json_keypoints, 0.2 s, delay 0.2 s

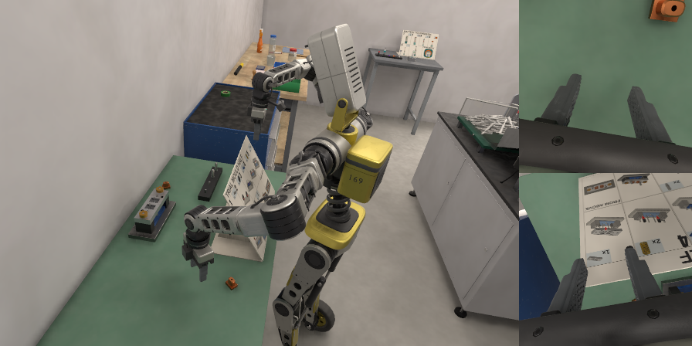R 365 4 303, 0 0 -100, -42 91 0, 44. L 228 506 72, 0 0 -100, -92 40 0, 54. Base. Camera -248 1038 910, 41 -73 -55, -83 -54 9
{"right": {"points": [365.7, 4.3, 422.5, 379.0, -24.4, 302.5, 352.0, 33.4, 302.6]}, "left": {"points": [228.5, 505.2, 191.6, 194.3, 520.4, 71.7, 262.3, 491.1, 71.5]}, "base": [0.0, 0.0, 0.000]}

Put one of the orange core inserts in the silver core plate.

{"right": {"points": [365.6, 4.2, 422.4, 378.9, -24.5, 302.3, 352.0, 33.3, 302.5]}, "left": {"points": [156.3, 455.1, 174.6, 121.2, 466.3, 54.5, 191.8, 444.2, 54.6]}}
